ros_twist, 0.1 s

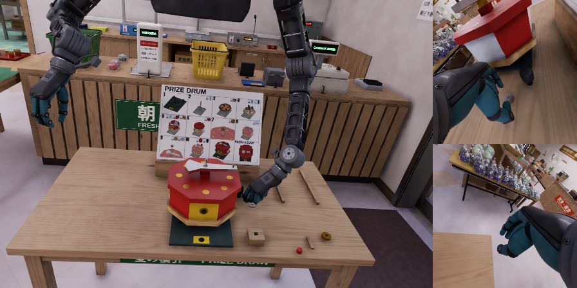R 387 -341 1142, 0 0 -100, 92 -38 0, 22, tips 15 29 124, 24 66 126, 7 65 125, -10 41 66. L 225 274 824, -11 -8 -99, -60 80 0, 22, tips 16 -21 107, 17 -73 108, 6 -43 74, -10 -40 66. Base. Camera 1110 122 1516, -88 -1 -47, -7 99 10

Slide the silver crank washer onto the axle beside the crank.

right_twist: {linear: {x: 0.000, y: 0.000, z: 0.000}, angular: {x: 0.00, y: 0.00, z: 0.00}}
right_gripper: {position: 0.022}
right_thumb: {thumb_x: 0.000, thumb_y: 0.000, thumb_z: 0.000}
right_index: {index_x: 0.000, index_y: 0.000, index_z: 0.000}
right_middle: {middle_x: 0.000, middle_y: 0.000, middle_z: 0.000}
right_ring: {ring_x: 0.000, ring_y: 0.000, ring_z: 0.000}
left_twist: {linear: {x: 0.007, y: -0.005, z: -0.047}, angular: {x: 0.00, y: 0.00, z: 0.00}}
left_gripper: {position: 0.022}
left_thumb: {thumb_x: 0.000, thumb_y: 0.000, thumb_z: 0.000}
left_index: {index_x: 0.000, index_y: 0.000, index_z: 0.000}
left_middle: {middle_x: 0.000, middle_y: 0.000, middle_z: 0.000}
left_ring: {ring_x: 0.000, ring_y: 0.000, ring_z: 0.000}
cmd_vel: {linear: {x: 0.000, y: 0.000}, angular: {z: 0.00}}
